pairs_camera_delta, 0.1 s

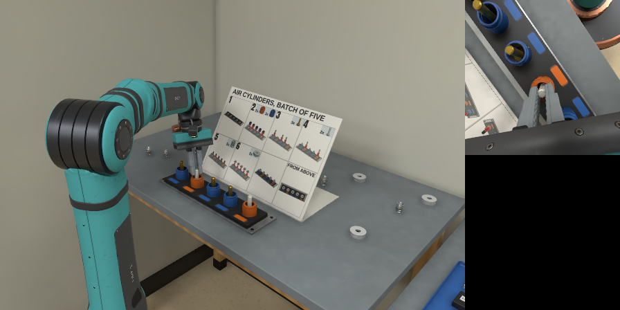R -109 46 1269, 10 98 19, -92 16 -35, 11. Base. Camera 664, 1 -90 -43

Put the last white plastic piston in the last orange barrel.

position x=+0 y=+1 z=+0 rotation rx=-0.3 ry=-0.2 rz=+0.4 grip=+17 | base forward=+0 left=+0 turn_left=+0.0
